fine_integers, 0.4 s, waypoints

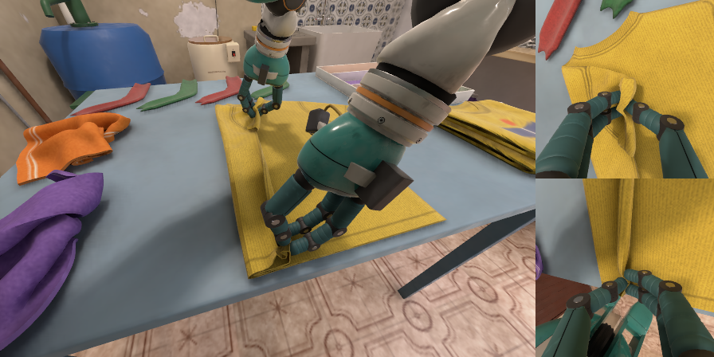R 309 26 24, -22 37 -90, 45 -78 -43, 0, tips 0 -5 143, 12 7 145, -12 7 145. L 625 159 29, 27 29 -92, 11 -96 -27, 0, tips 0 7 143, 12 -7 146, -12 -7 146. Base. Head 14 43. Camera 188 20 227, 71 18 -68, 25 -97 0
30855,2644,2383,-26147,-7010,1608,0,0,-489,14271,1152,694,14549,-1151,704,14534,62497,15916,2920,-28189,-1032,-4068,0,0,663,14342,1152,-723,14572,-1151,-730,14581,0,0,0,2497,7510

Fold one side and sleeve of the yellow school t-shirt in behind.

30949,2358,2501,-26796,-7173,1409,0,0,-189,14121,1151,294,14349,-1151,304,14334,62615,15625,2932,-28561,-1338,-4577,40,0,213,14092,1151,-223,14322,-1152,-230,14331,67,21,1,2524,7498
